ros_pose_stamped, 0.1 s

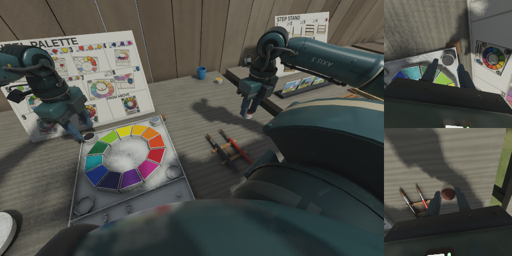R 269 -447 73, 0 -1 -100, -19 -98 1, 35. L 553 22 58, 0 0 -100, 74 -67 0, 47. Base. Head -39 46. Camera 92 -51 384, 54 -44 -72, -63 -78 0
right_pose: {position: {x: 0.2693, y: -0.4473, z: 0.0733}, orientation: {x: 0.995, y: -0.096, z: 0.000, w: 0.004}}
right_gripper: {position: 0.0346}
left_pose: {position: {x: 0.5527, y: 0.0224, z: 0.0585}, orientation: {x: -0.914, y: -0.406, z: 0.002, w: 0.000}}
left_gripper: {position: 0.0467}
base: {forward: 0.0000, left: 0.0000, turn_left: 0.000}
head: {pan: -0.681, tilt: 0.799}

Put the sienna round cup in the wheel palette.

right_pose: {position: {x: 0.2890, y: -0.4012, z: 0.0748}, orientation: {x: 0.995, y: -0.096, z: 0.000, w: -0.001}}
right_gripper: {position: 0.0296}
left_pose: {position: {x: 0.5529, y: 0.0224, z: 0.0583}, orientation: {x: -0.914, y: -0.406, z: 0.002, w: 0.000}}
base: {forward: 0.0000, left: -0.0001, turn_left: 0.000}
head: {pan: -0.679, tilt: 0.798}
